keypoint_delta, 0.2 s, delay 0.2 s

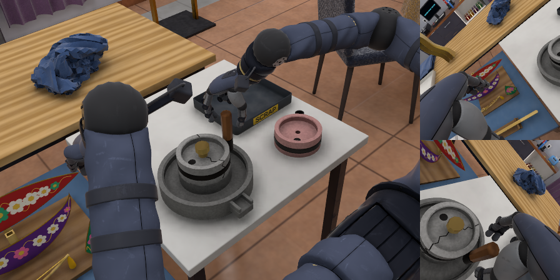R -11 614 798, 0 100 0, -88 0 47, 54, tips 15 12 124, 23 81 126, 7 81 125, -10 40 66, -21 39 60. L -182 477 477, 0 100 0, 63 0 -77, 96, tips 15 12 123, 21 -106 124, 4 -106 125, -13 -107 122, -28 -104 102. Camera 785, -5 65 76, 100 8 0

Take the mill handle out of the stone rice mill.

R499503500494501503507501496t500506500i500495499m500495500r499500500l501500499 L500500500
